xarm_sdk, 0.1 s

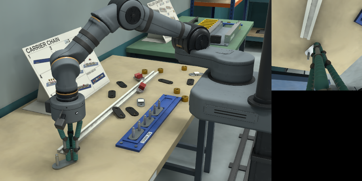R 465 360 869, 0 0 -100, -45 -89 0, 9. Base. Camera -92 1107 1471, 38 -84 -39, -91 -41 0
arm.set_servo_cartesian([465.3, 360.3, 869.3, -179.7, -0.1, -27.1])
arm.set_gripper_position(58)
base.move(0.0, 0.0, 0.0)

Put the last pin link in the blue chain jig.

arm.set_servo_cartesian([464.3, 357.7, 882.3, -179.7, -0.1, -26.6])
arm.set_gripper_position(0)
